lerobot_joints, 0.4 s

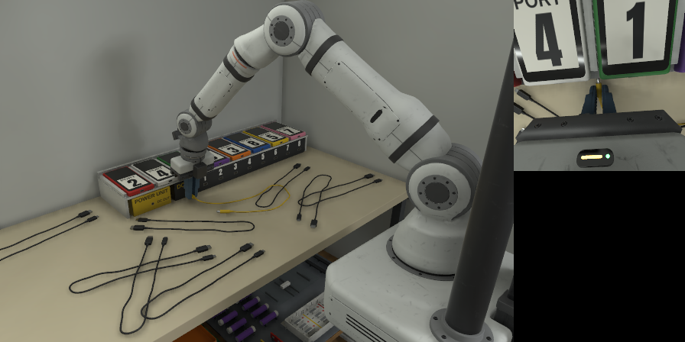R joints -15 48 89 -4 34 17, 680 159 28, 17 0 -99, 3 -100 0, 9. Torso joints 544. Base. Camera -250 708 600, 69 -58 -43, -65 -76 0
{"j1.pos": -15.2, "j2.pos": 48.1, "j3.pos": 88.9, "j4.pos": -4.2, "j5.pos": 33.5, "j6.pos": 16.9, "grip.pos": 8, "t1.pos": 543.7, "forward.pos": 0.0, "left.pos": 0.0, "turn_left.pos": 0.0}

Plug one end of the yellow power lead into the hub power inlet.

{"j1.pos": -15.1, "j2.pos": 48.2, "j3.pos": 88.8, "j4.pos": -4.0, "j5.pos": 33.2, "j6.pos": 16.9, "grip.pos": 0, "t1.pos": 543.7, "forward.pos": 0.0, "left.pos": 0.0, "turn_left.pos": 0.0}
